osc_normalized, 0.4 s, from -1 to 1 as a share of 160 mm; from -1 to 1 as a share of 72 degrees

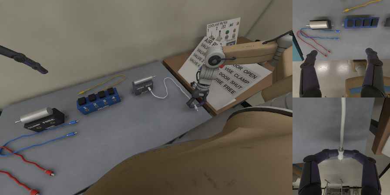R 224 -437 40, -25 6 -97, -23 -97 0, 8, tips 0 -13 129, 0 11 129. L 453 228 367, 0 0 -100, 0 -100 0, 126, tips 0 75 146, 0 -74 147. Base. Head -26 54. Camera 83 -34 566, 53 -25 -81, -44 -90 0

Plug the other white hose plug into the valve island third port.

[0.003, 0.002, 0.011, 0.000, 0.000, 0.000, 1.00, 0.000, 0.000, 0.000, 0.000, 0.000, 0.000, 0.000, 0.000, 0.000, 0.000, 0.000, 0.000, -1.00, 0.000, 0.000, 0.000, 0.000, 0.000, 0.000, 0.000, 0.000, 0.000, 0.000, 0.000]
